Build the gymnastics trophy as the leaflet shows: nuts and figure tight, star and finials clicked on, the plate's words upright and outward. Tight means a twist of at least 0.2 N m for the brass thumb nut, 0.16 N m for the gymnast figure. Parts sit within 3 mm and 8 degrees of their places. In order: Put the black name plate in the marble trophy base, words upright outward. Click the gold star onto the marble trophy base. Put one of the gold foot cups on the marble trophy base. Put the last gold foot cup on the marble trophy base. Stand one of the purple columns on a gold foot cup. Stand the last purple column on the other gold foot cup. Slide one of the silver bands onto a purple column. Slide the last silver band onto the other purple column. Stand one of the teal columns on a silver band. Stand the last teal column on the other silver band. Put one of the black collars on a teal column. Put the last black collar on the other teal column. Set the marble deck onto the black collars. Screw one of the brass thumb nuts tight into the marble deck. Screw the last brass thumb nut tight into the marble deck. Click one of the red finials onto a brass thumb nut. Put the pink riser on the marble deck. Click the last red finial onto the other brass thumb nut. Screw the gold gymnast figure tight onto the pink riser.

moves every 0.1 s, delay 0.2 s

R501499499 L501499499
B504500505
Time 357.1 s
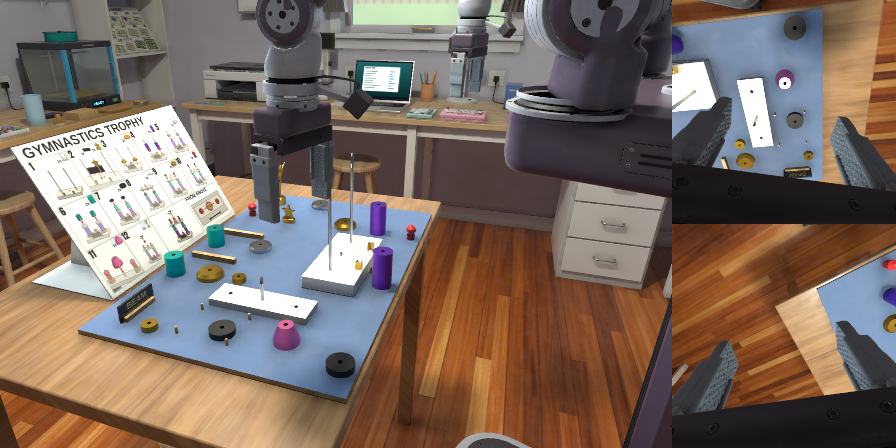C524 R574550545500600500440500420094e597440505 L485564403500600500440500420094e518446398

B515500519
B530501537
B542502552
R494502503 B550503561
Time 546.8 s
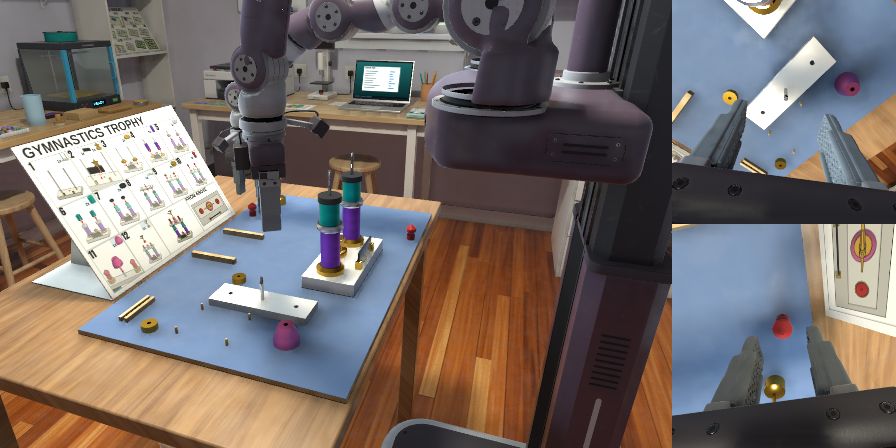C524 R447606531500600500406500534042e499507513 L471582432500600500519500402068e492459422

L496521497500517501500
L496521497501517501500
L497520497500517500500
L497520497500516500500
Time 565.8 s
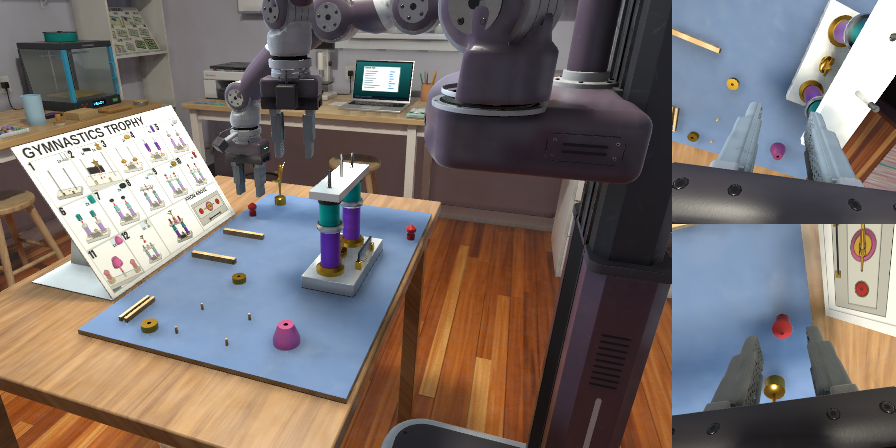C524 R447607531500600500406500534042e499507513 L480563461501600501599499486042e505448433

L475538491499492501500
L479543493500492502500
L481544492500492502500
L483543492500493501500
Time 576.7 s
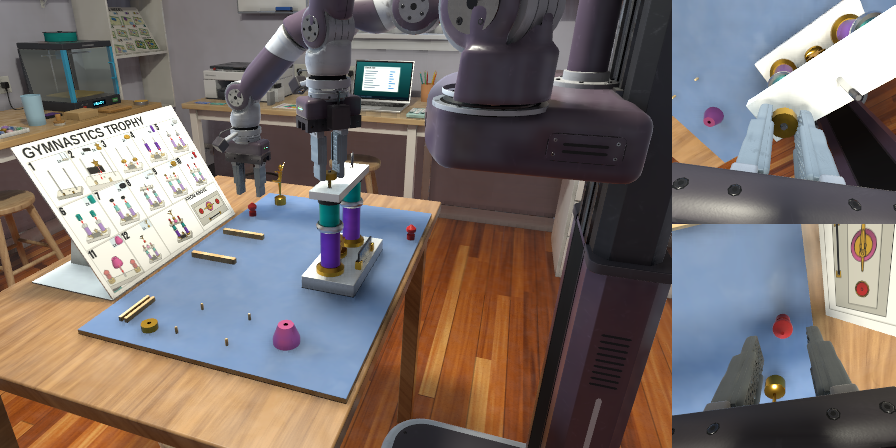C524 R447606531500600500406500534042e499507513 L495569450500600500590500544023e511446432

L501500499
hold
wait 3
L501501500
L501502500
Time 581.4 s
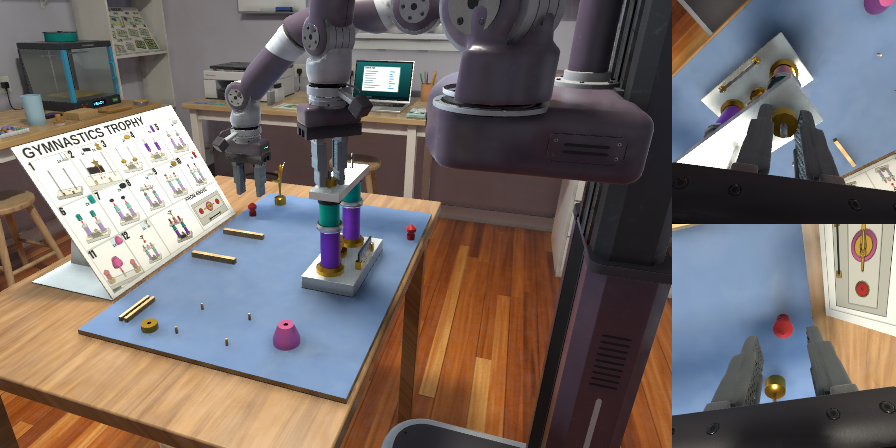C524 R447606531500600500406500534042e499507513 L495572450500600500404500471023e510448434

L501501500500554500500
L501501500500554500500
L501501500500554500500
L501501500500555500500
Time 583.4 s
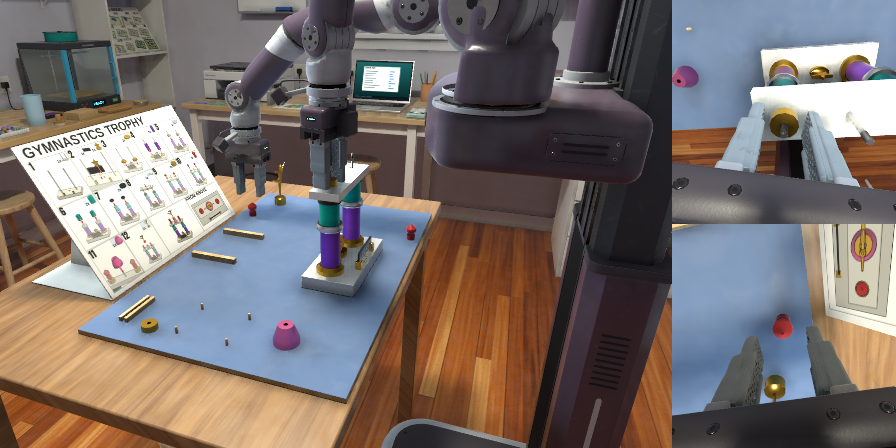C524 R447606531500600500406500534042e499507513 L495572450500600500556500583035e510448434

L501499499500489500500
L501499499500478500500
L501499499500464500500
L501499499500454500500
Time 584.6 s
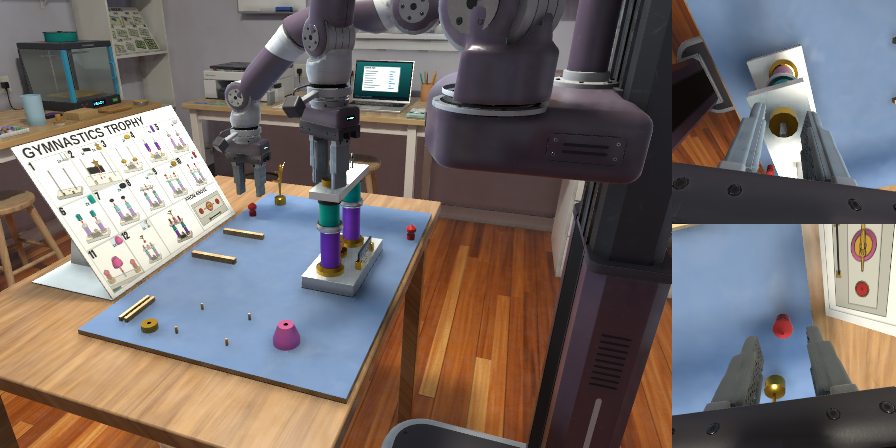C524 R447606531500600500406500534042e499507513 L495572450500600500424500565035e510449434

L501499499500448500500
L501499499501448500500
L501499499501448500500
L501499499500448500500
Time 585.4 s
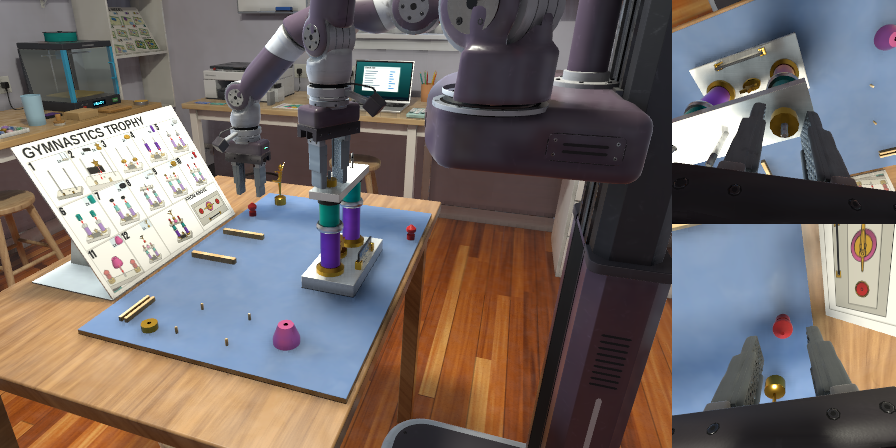C524 R447606531500600500406500534042e499507513 L495572450500600500432500426035e510448434

L501499499500448500500
L501499499501448500500
L501499500501447500500
L501499500500447500500
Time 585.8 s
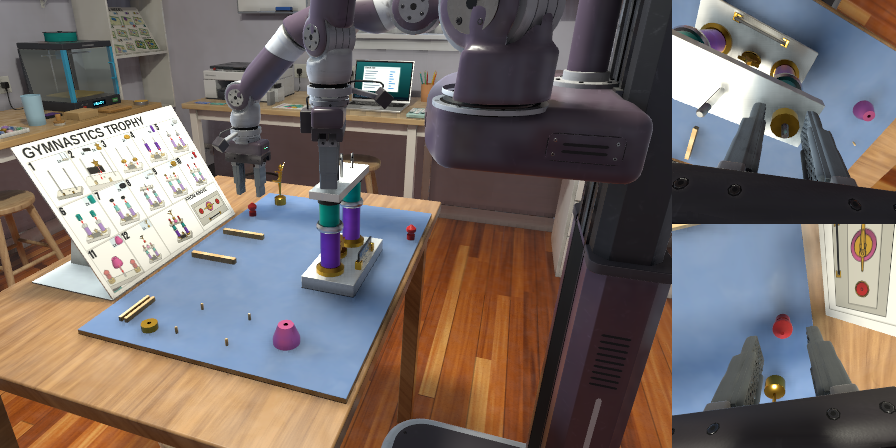C524 R447606531500600500406500534042e499507513 L495572450500600500502500400035e510449434

L500499499500448500500
L500500499500448500500
L501500499500448500500
L501500499500448500500
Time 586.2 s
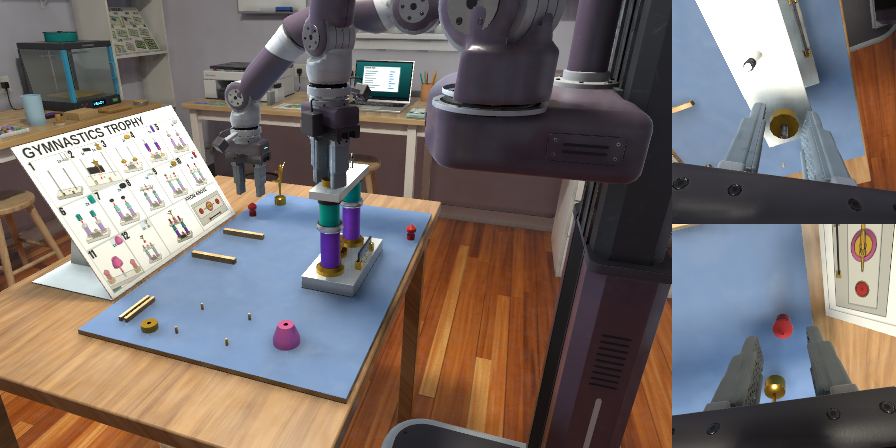C524 R447606531500600500406500534042e499507513 L495572450500600500564500423035e510449434

L501499499500448501500
L501499499500449501500
L501499500500458500500
L501499500501470500500
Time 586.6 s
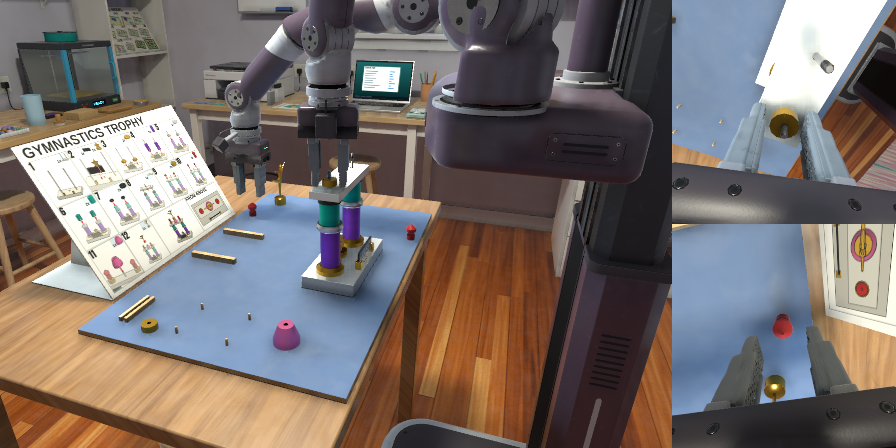C524 R447606531500600500406500534042e499507513 L495573450500600500599500489035e510449434

L501500499501484500500
L501500499500494500500
hold
hold
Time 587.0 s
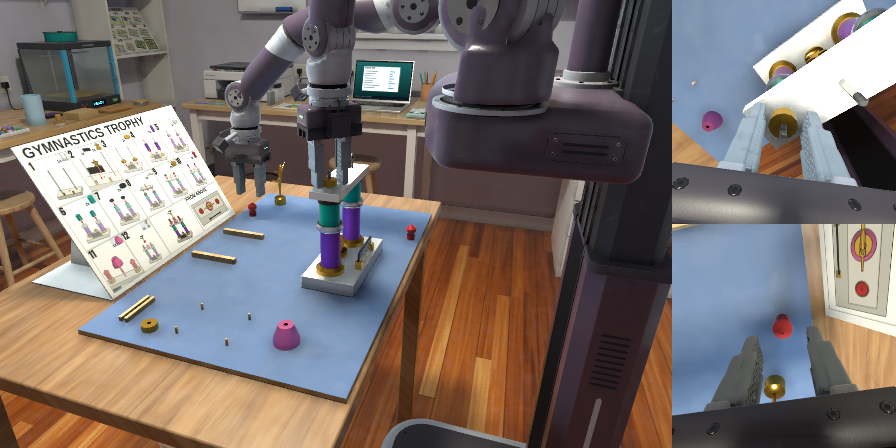C524 R447606531500600500406500534042e499507513 L495572450500600500591500542035e510449433

hold
L501499499500501500465
hold
hold
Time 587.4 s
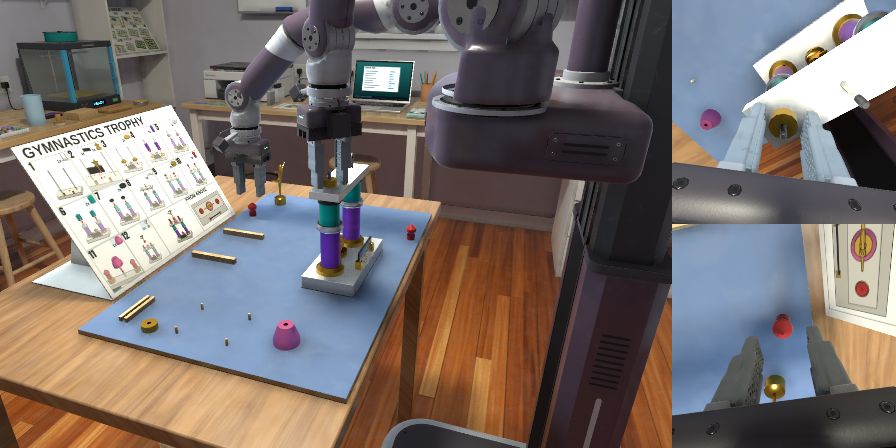C524 R447606531500600500406500534042e499507513 L495573450500600500590500544035e510449434

hold
L501499500500505500500
L501499500500516500500
L501499500500529501500
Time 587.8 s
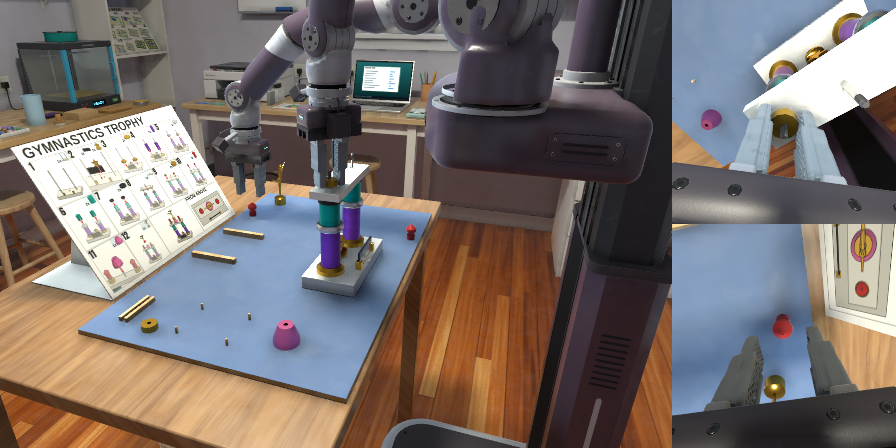C524 R447607531500600500406500534042e499507513 L495573450500600500590500543025e510449434

L501499500500542500500
L501499500500550500500
L501500500500552500500
L501500500500552500500
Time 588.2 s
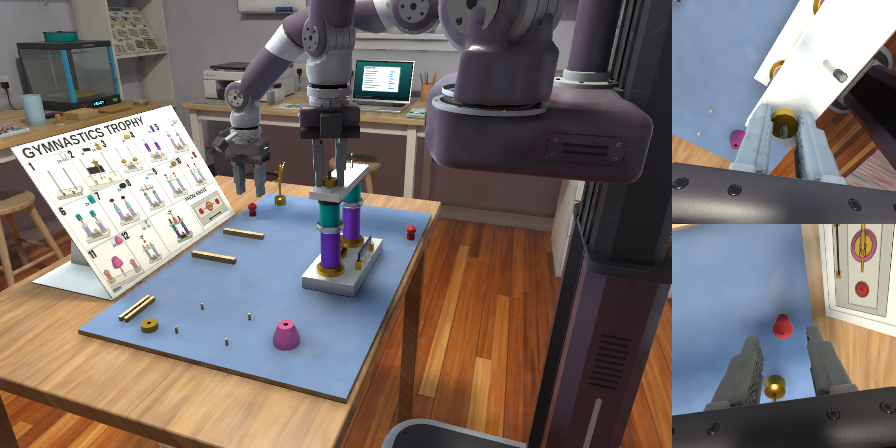C524 R447606531500600500406500534042e499507513 L495573450500600500600500496025e510449434

L501500500500552500500
L501500500500552500500
L500500500500552500500
L500499500500553500500
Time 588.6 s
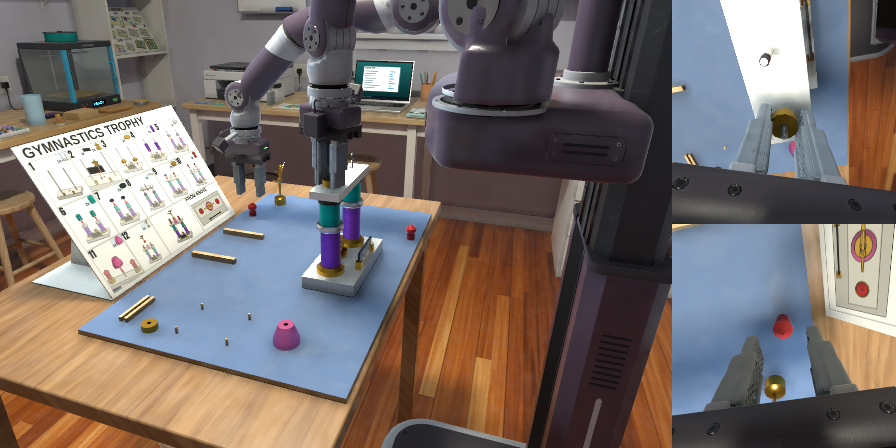C524 R447606531500600500406500534042e499507513 L495573450500600500570500428025e510449434

L500499500500553500500
L500499500500552500500
L500499500500552500500
L500499500500553500500
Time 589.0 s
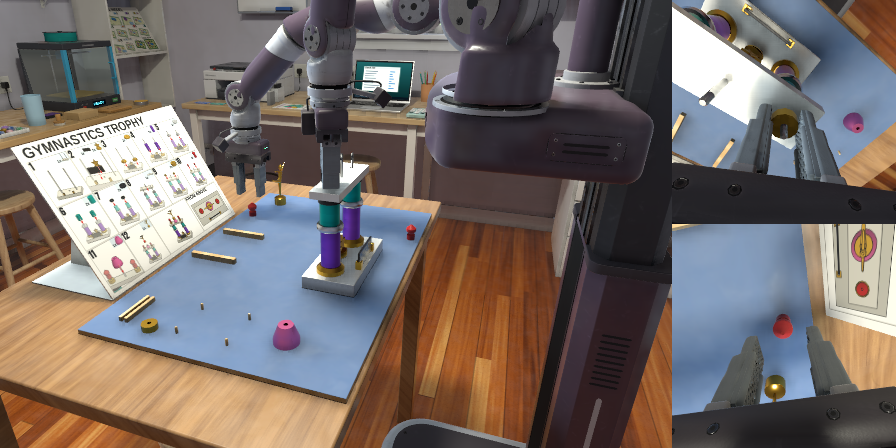C524 R447606531500600500406500534042e499507513 L495573450500600500500500400025e510449434

L500499500500553500500
L500499501500552500500
L500499501500552500500
L500499501500552501500
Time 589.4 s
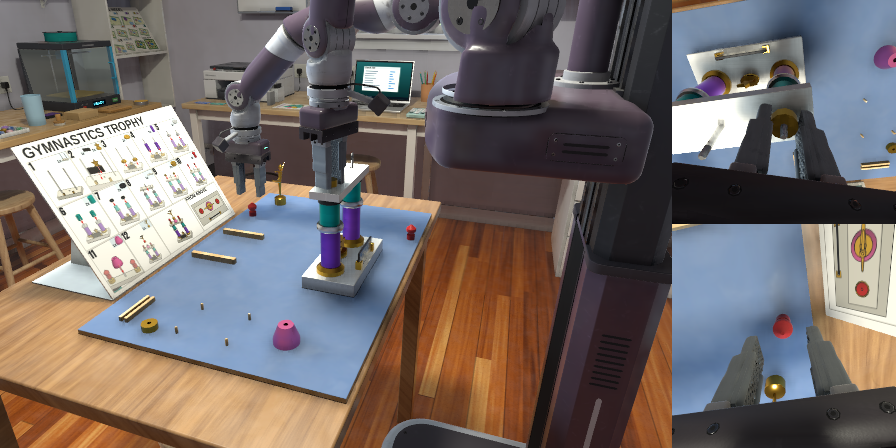C524 R447606531500600500406500534042e499507513 L495573450500600500430500428025e510449434

L500499501500553501500
L501499500500553500500
L501499500501552500500
L501499500500552500500
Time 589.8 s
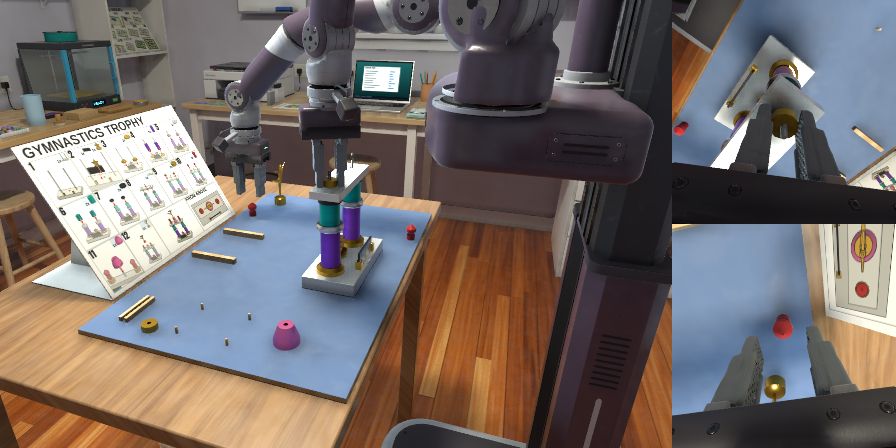C524 R447606531500600500406500534042e499507513 L495573450500600500400500497025e510449434

L501499501500552500500
L501499501500553500500
L501499501501553500500
L501499501501552500500
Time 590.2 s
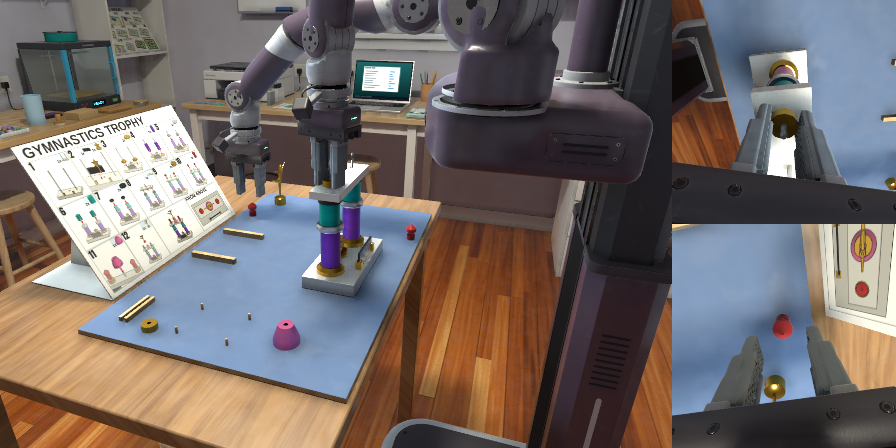C524 R447606531500600500406500534042e499507513 L495573450500600500419500559025e510449434

L501499501500552500500
L501499501500553500500
L501499500500553500500
L501500500501547500500
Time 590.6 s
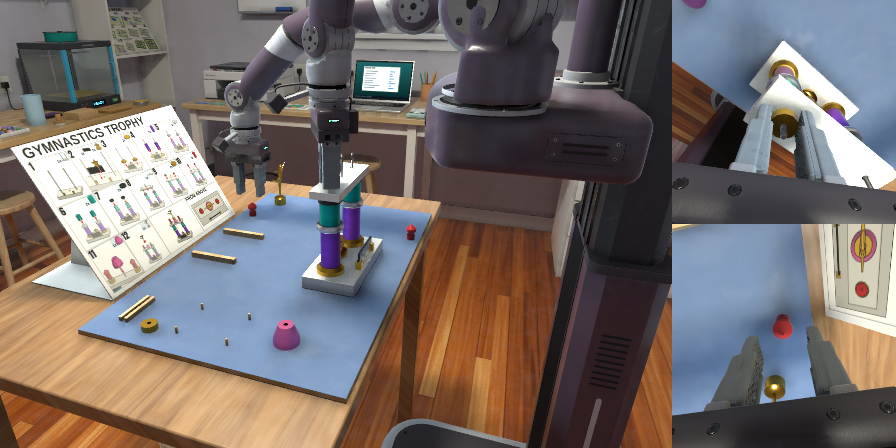C524 R447606531500600500406500534042e499507513 L495573450500600500483500599025e510449434

L501499500501536500500
L500499500500523500500
L500499500500510500500
hold
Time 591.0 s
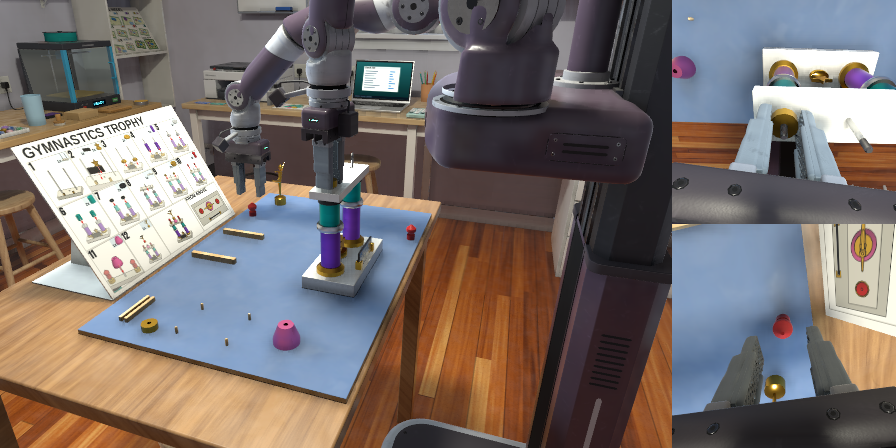C524 R447606531500600500406500534042e499507513 L495573450500600500548500588025e510449434

hold
L500499500500500501514
L500499500501500501510
hold
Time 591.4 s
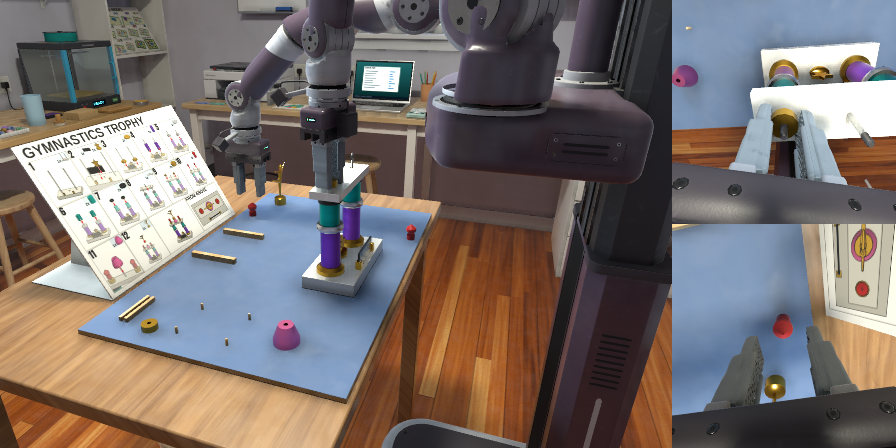C524 R447606531500600500406500534042e499507513 L495573450500600500556500583025e510449434

L501500499500500500500
L502500499500498500500
L502499499500489500500
L501499499500478500500
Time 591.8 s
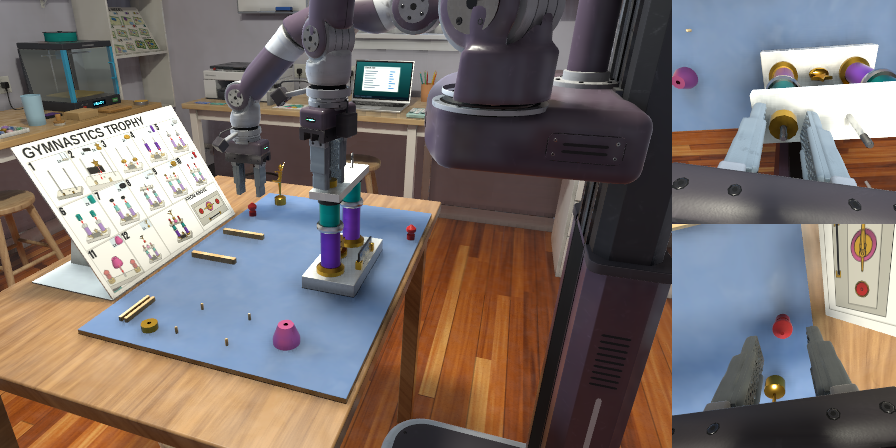C524 R447607531500600500406500534042e499507513 L495573450500600500556500583035e510449434

L500500499500464500500
L500500499500454500500
L501499500500449500500
L502498500500448500500
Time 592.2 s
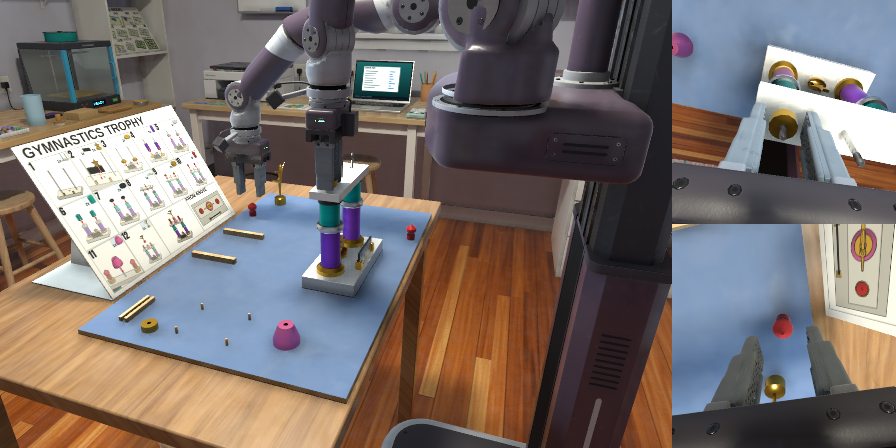C524 R447606531500600500406500534042e499507513 L495573450500600500528500596035e510449434

L502499499500447500500
L501500499500447500500
L500500499500448500500
L501499500500448500500
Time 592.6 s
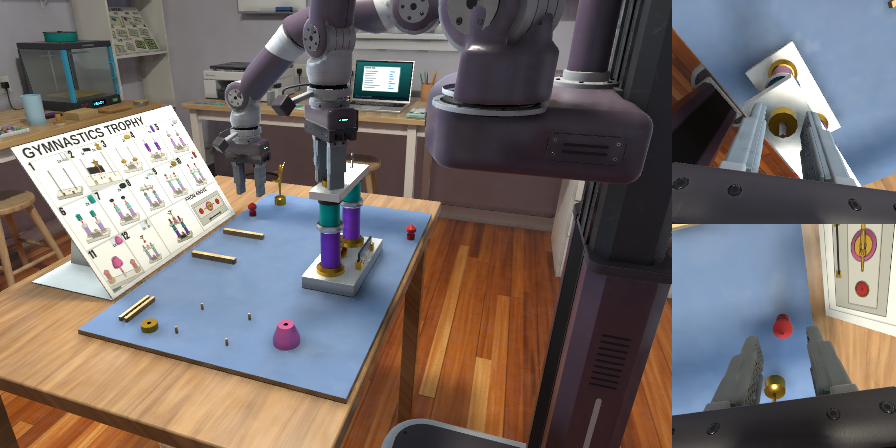C524 R447606531500600500406500534042e499507513 L495573450500600500446500584035e510449434

Re499502500 L501499500500448500500e497499503
L501499499500447500500
L501499499500447500500
L501499499501448500500
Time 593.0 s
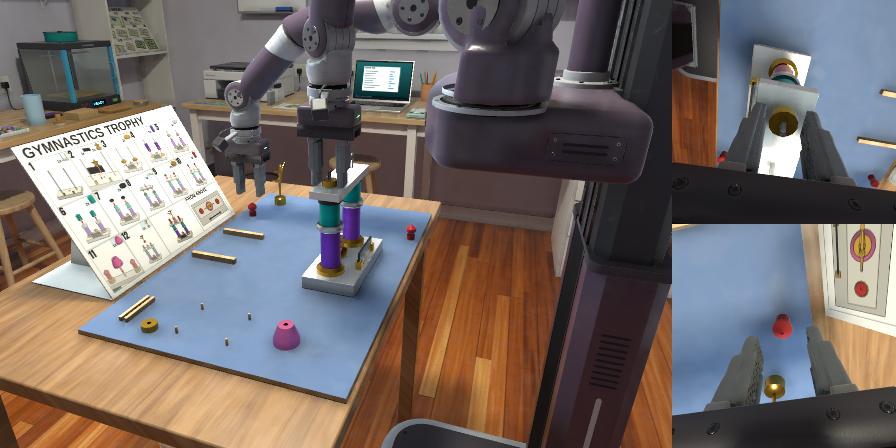C524 R447606531500600500406500534042e499507513 L495573450500600500403500523035e510449434

L501499499501448500500
L501499499500448500500
L501499499500448500500
L501500499500447500500
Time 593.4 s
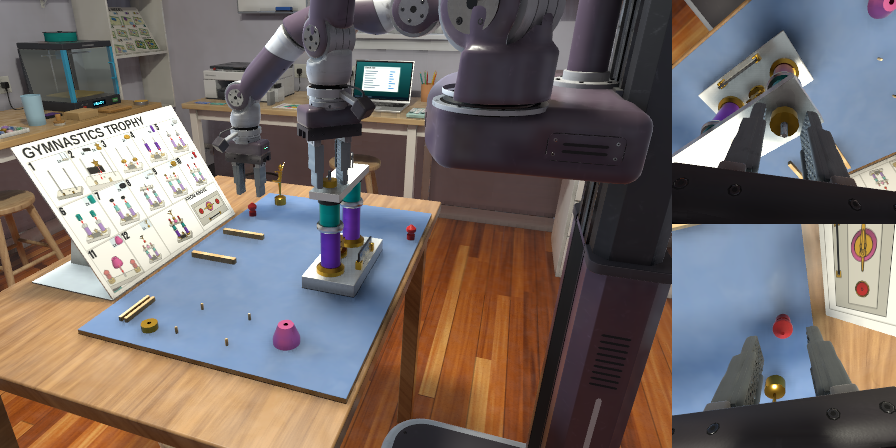C524 R447606531500600500406500534042e499507513 L495573450500600500414500449035e510448434

L501500499500447500500
L501499499500448500500
L501499499501448500500
L501499500501447500500
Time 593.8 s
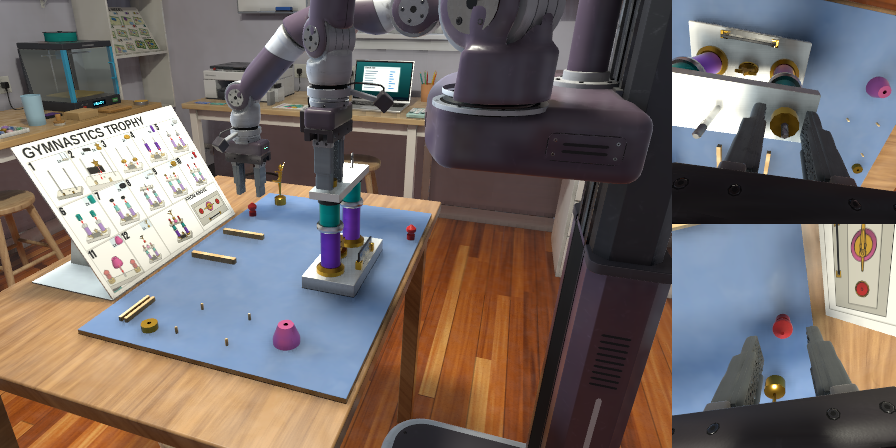C524 R447607531500600500406500534042e499507513 L495573450500600500474500404035e510449434

L501499500500447500500
L501499500500448500500
L500500499500448500500
L500500499500448500500
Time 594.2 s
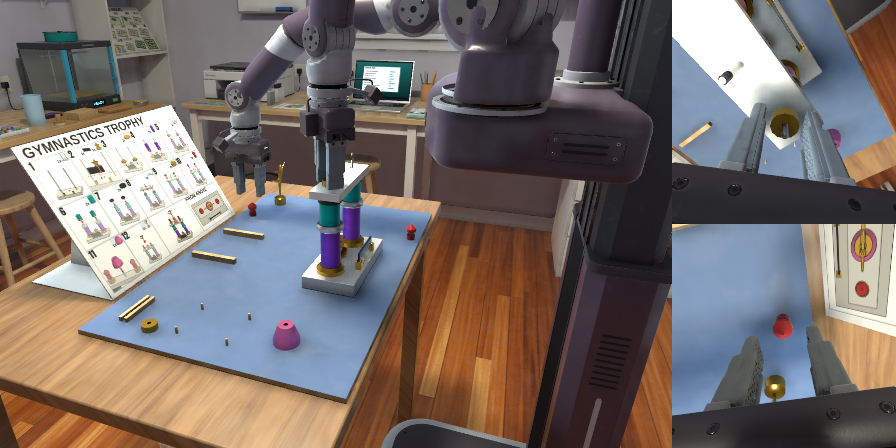C524 R447606531500600500406500534042e499507513 L495573450500600500548500412035e510449434

L501499499500448500500
L501499500500448500500
L501499500500448501500
L501499499500449501500
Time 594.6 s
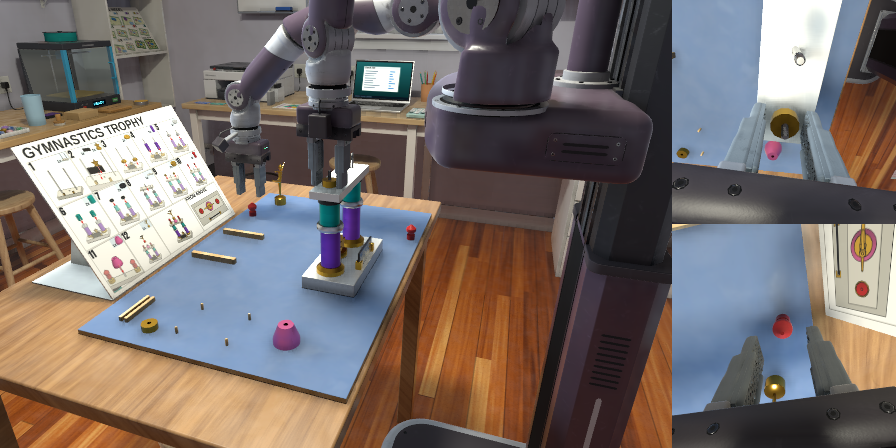C524 R447607531500600500406500534042e499507513 L495573450500600500595500470035e510449434

L501499499501458500500
L501500499501470500500
L501500499500484500500
hold
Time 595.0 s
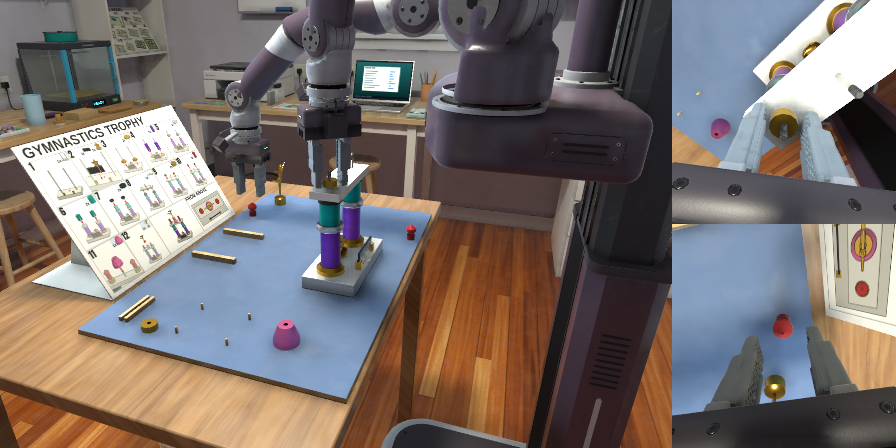C524 R447606531500600500406500534042e499507513 L495573450500600500593500536035e510449434

hold
hold
L501499500500500500465
hold
hold
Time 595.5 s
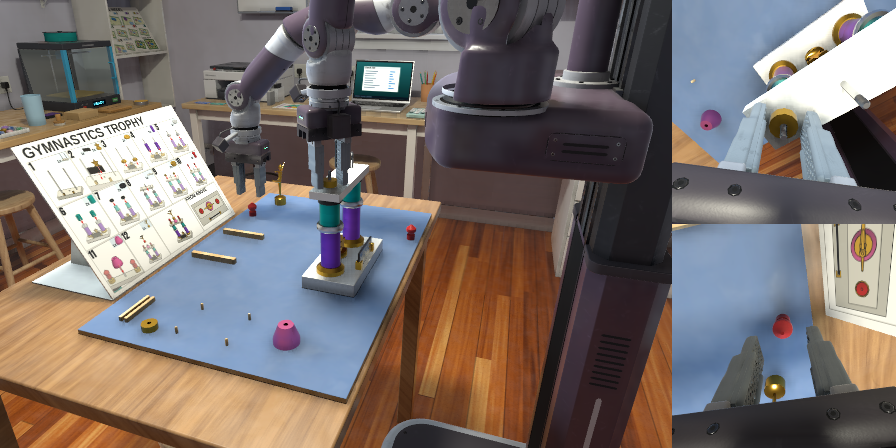C524 R447607531500600500406500534042e499507513 L495573450500600500590500544035e510449434

hold
L501499499500506500500
L501500499500516500500
L501500499500529500500
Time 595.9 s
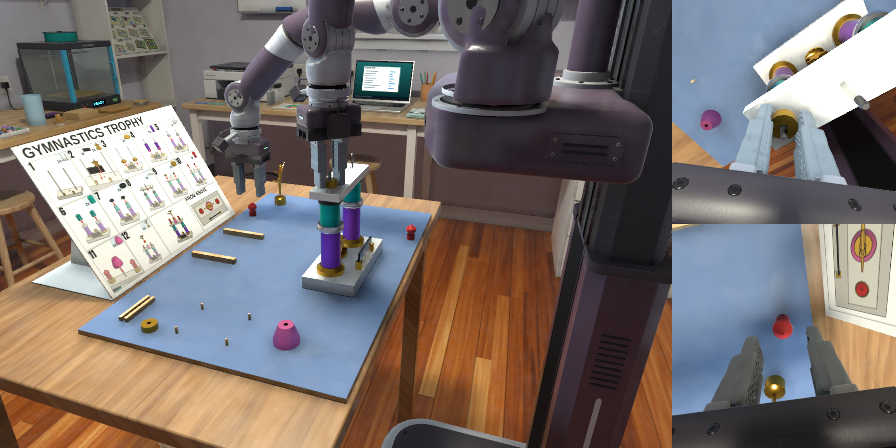C524 R447607531500600500406500534042e499507513 L495573450500600500590500544024e510449434

L500500499500542501500
L500500499500549500500
L500500499500552500500
L500500499500552500500
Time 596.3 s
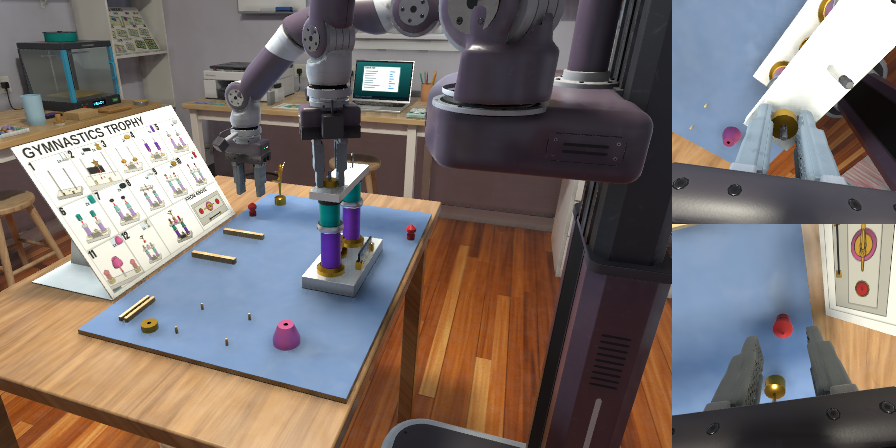C524 R447606531500600500406500534042e499507513 L495573450500600500599500515024e510449434

L500500499500553500500
L500500499500553500500
L499499499500552500500
L499500499500552500500
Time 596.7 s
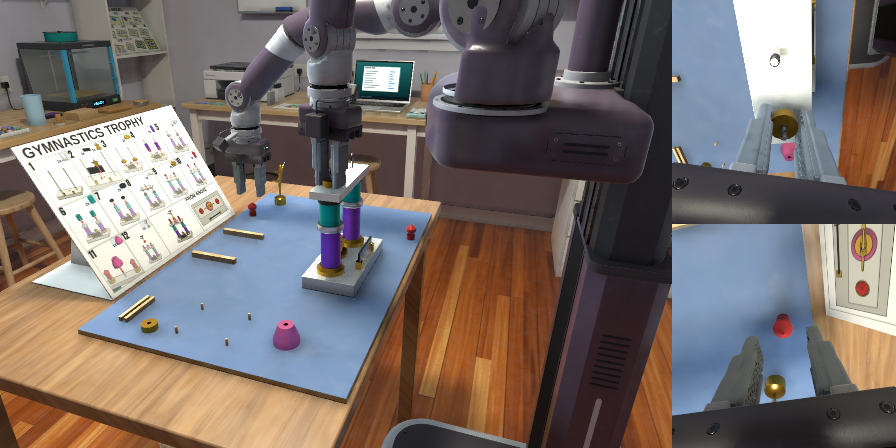C524 R447606531500600500406500534042e499507513 L496573450500600500576500435024e510449434

L499500500500552500500
L499500500501553501500
L499499500501553501500
L500499500500552500500
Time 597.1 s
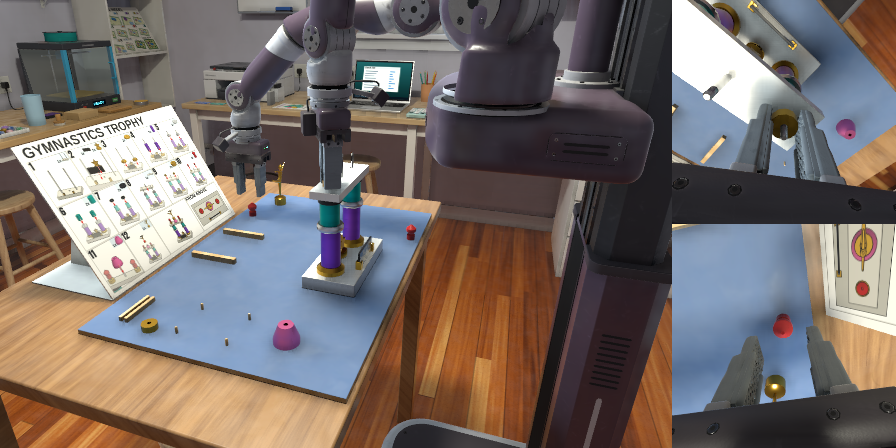C524 R447606531500600500406500534042e499507513 L496573450500600500510499401024e510449434

L500500500500552500500
L500500500500553500500
L500500501500553501500
L500500501500552501500
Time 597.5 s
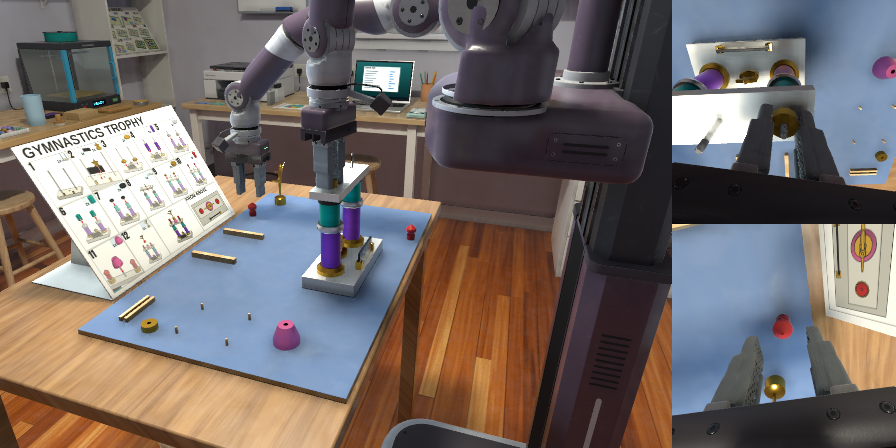C524 R447607531500600500406500534042e499507513 L495573450500600500446500416023e510449434

L500500500500552500500
L500500500500553500500
L500500500500553501500
L500500500500552500500
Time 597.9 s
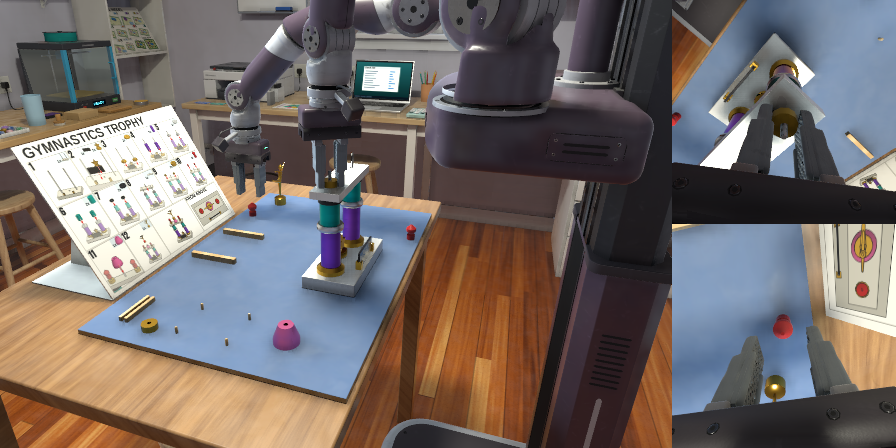C524 R447606531500600500406500534042e499507513 L495573450500600500401500487023e510449434

L500500500500552500500
L500500500500552500500
L500500500500553500500
L500500500501553500500
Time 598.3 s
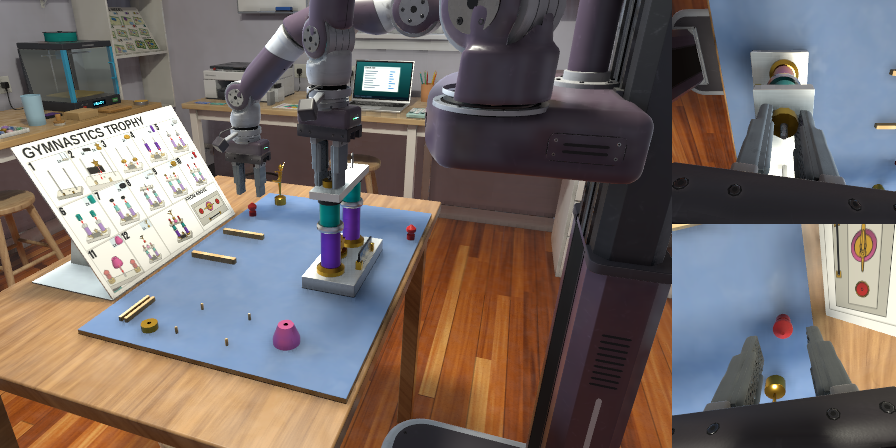C524 R447606531500600500406500534042e499507513 L495573450500600500414500551023e510449434

L500500500501552500500
L500500500500552501500
L500500500500553501500
L500500500501547500500
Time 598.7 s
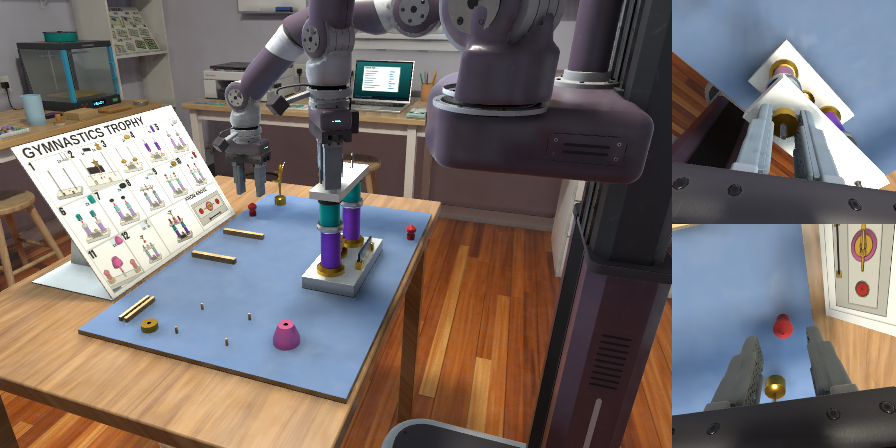C524 R447606531500600500406500534042e499507513 L495573450500600500483500599023e509449434

L500500500501537500500
L500500500500523500500
L500500500500510500500
hold
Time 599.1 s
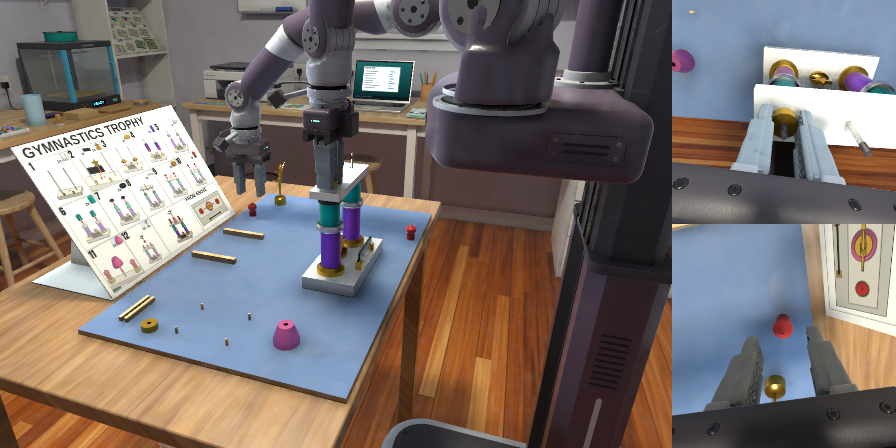C524 R447606531500600500406500534042e499507513 L495573450500600500548500588023e509449434

hold
L500500500501500501515
L500500500501500501512
L501500500500500500500
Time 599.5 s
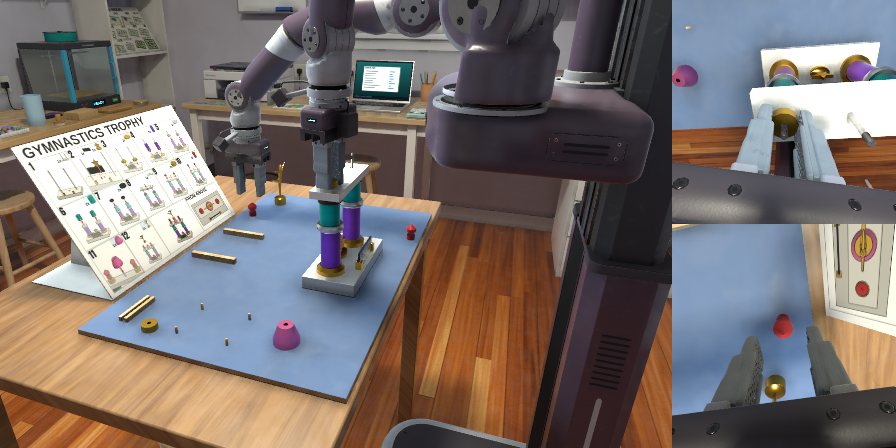C524 R447606531500600500406500534042e499507513 L495573450500600500556500583023e509449434

hold
L501499499500498500500
L501499499500489500500
L501500499500478500500
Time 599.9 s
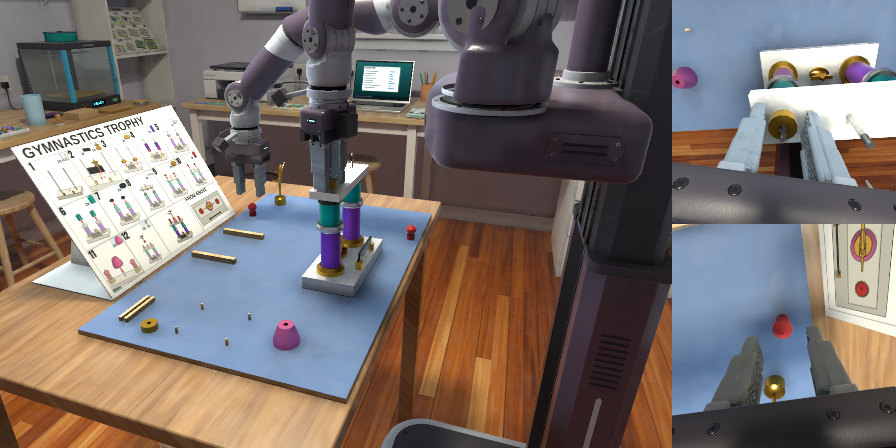C524 R447607531500600500406500534042e499507513 L495573450500600500556500583035e510449435

L501500500500464500500
L501499500500453500500
L501499500500448500500
L501499499500448500500
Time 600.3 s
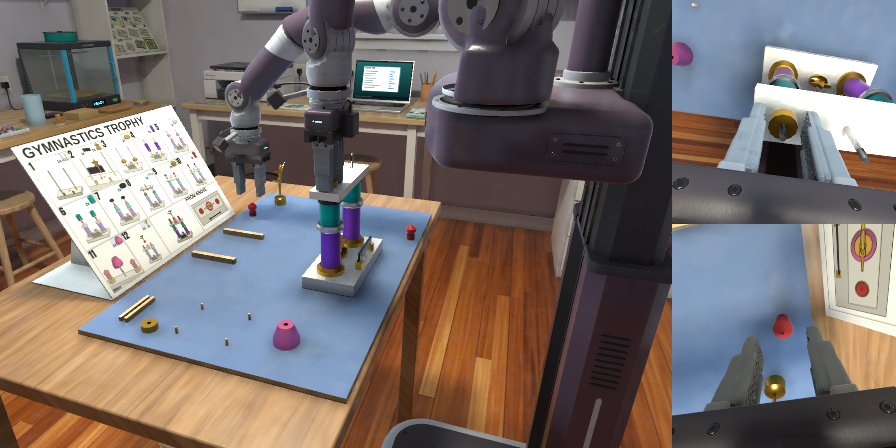C524 R447606531500600500406500534042e499507513 L495573450500600500528500596035e509449435

L500499499500448500500
L500499499500447500500
L501499499500447500500
L501499499500448500500
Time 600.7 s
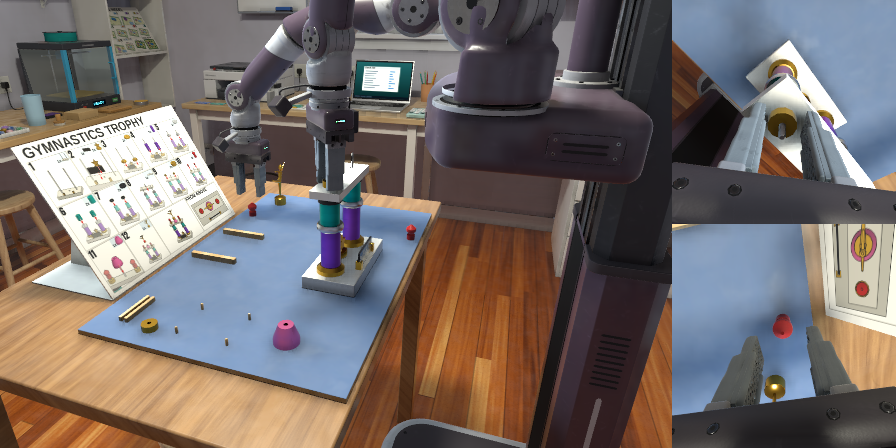C524 R447606531500600500406500534042e499507513 L495573450500600500455500589035e509449434

L501500500500448500500
L501500500500448500500
L501500499500448500500
L501499499500448500500
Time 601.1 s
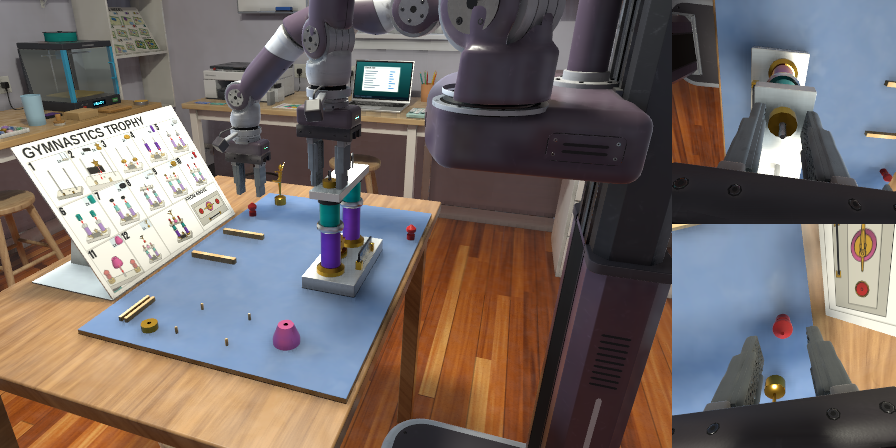C524 R447606531500600500406500534042e499507513 L495573450500600500409500541035e509449434

L501499499500447500500
L501499499500447500500
L501500499500448500500
L501500499500448500500
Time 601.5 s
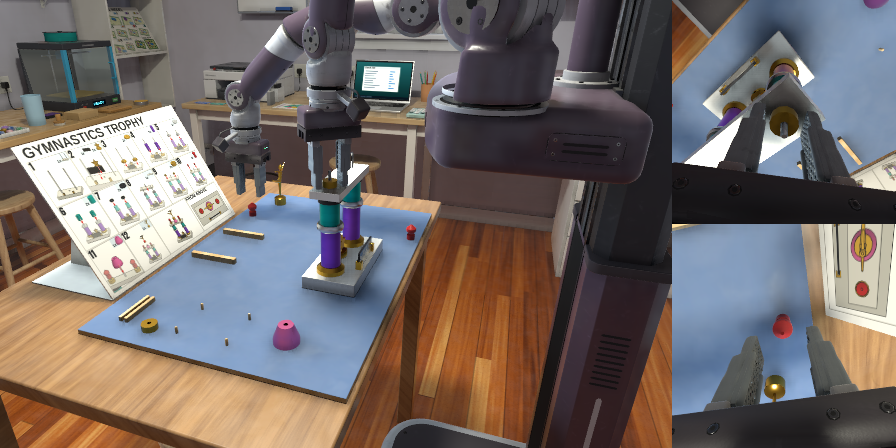C524 R447606531500600500406500534042e499507513 L495573450500600500406500467035e509449435

L501499499500448500500
L501499499500448500500
L501499499500447500500
L501500500501447500500
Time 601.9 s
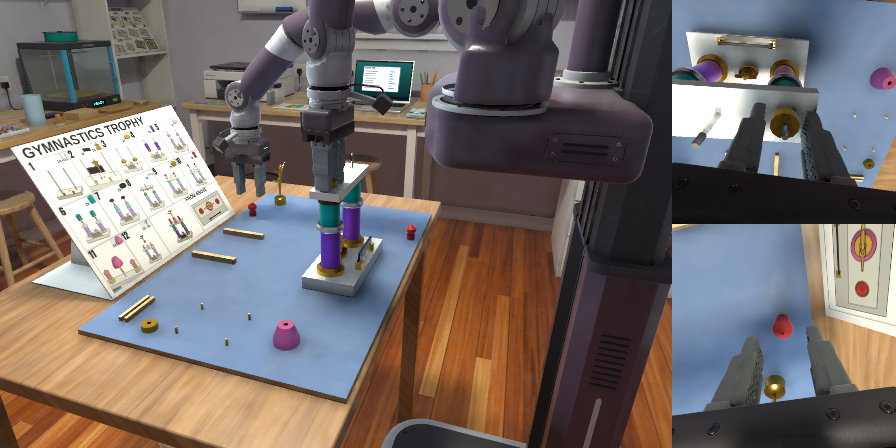C524 R447606531500600500406500534042e499507513 L495573450500600500456500410035e509449435

L501499500501448500500
L500499499500448500500
L500499499500448500500
L501499500500448500500
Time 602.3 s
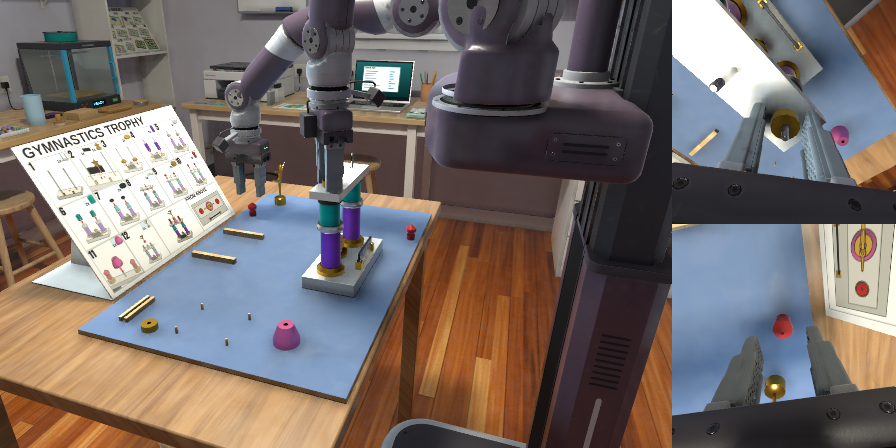C524 R447606531500600500406500534042e499507513 L495573450500600500539500408035e509449434

L502499499500447500500
L501500499500447500500
L501500499500448501500
L501500500500450501500
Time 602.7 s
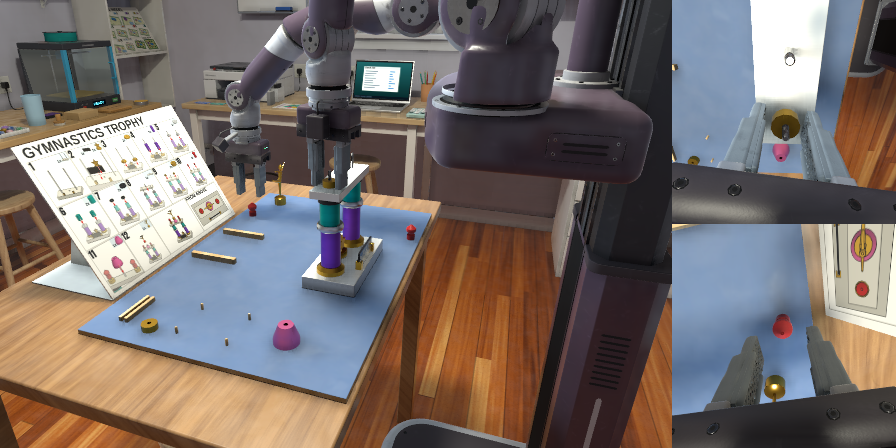C524 R447607531500600500406500534042e499507513 L495573450500600500592500461035e509449434

L501499500500458500500
L501499499500469500500
L500499499500484500500
L501500499500495500500
